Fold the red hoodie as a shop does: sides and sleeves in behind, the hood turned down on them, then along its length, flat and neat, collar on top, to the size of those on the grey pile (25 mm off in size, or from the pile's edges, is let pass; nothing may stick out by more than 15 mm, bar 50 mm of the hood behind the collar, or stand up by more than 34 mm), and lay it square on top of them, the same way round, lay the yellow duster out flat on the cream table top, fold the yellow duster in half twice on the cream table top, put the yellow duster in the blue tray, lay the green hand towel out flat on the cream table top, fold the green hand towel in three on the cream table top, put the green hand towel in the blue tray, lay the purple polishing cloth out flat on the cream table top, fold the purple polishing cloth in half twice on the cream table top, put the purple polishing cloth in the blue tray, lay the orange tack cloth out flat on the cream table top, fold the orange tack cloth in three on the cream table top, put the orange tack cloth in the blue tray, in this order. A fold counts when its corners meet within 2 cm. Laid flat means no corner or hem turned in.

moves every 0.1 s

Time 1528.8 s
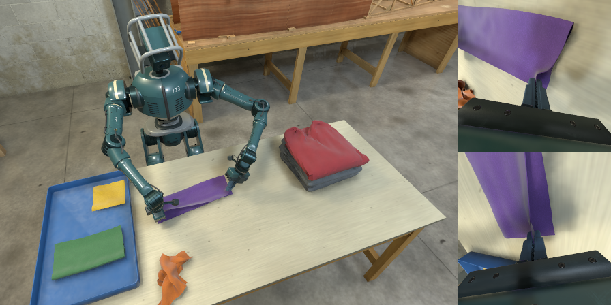C544 R419780431486594530541533415002e378702466 L500778466456587478578549539002e543713549

R502506494502499501500 L497510497498501504500
R501503497 L498506499
hold
hold
hold
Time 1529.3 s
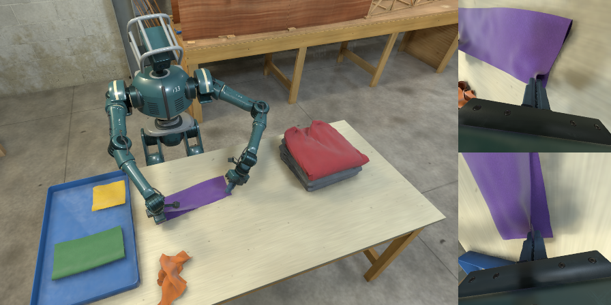C544 R419781430485594531542535416002e383705468 L499781465453585477577553537002e542715548

R500500500500500500516 L499499499500500501516
R499499502
L498499499
R499499501 L498498499
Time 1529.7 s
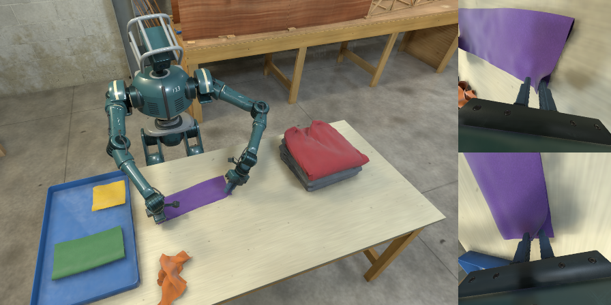C544 R419781430485594531542535416018e382705468 L499781465452585477576553537018e542715548

R499500502 L498498499
R499500502 L498499499
hold
hold
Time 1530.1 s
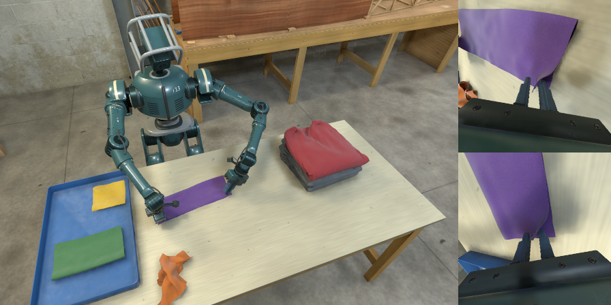C544 R419781431485594531542535416018e381704467 L498780465452585477576553537018e542715548

hold
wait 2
R501500497497500499505 L503500500502500496505
R502501495494501498500 L505501501504500493500
R502501493493501497500 L505502502504500492500
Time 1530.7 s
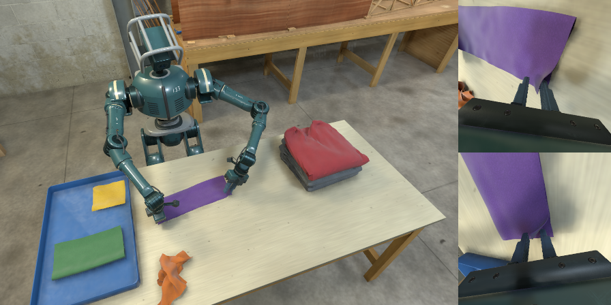C544 R419781430486595527542530414023e379702467 L499780465457588479579548538023e542714546

R503501493493500496497 L506502502504500491497
R503501493493500497500 L506501502504500491500
R503501494493500497500 L506501501504499492500
R503501492493500496500 L507502502504499490500
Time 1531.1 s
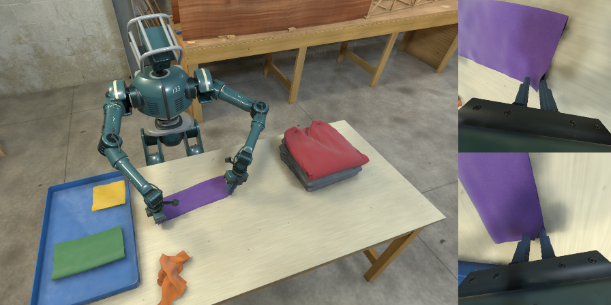C544 R420782427491598517543519412020e375700466 L502781466468594485584535542020e541712543

R504501491492500496500 L508502503505500488500
R504502491492500496500e494492499 L507502503506501488500
R505502490492500496500 L508502503506500488500
R506501489492500496500 L509502504505500490500
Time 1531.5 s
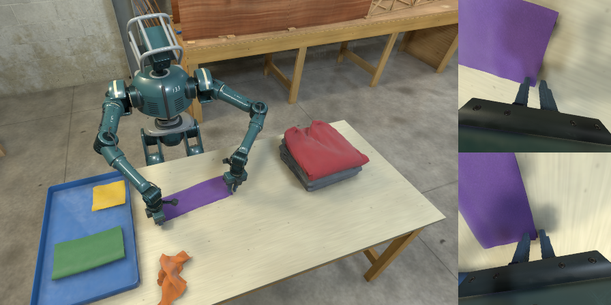C544 R422782423498600505544505410020e372697465 L505782467486599493589516544020e539710539

R506500488493500497500 L510501505503500493500
R506499487493500497500 L510501505503500494500
R505499489493500497500 L510500505503500494500
R503494492494500497500 L507495503
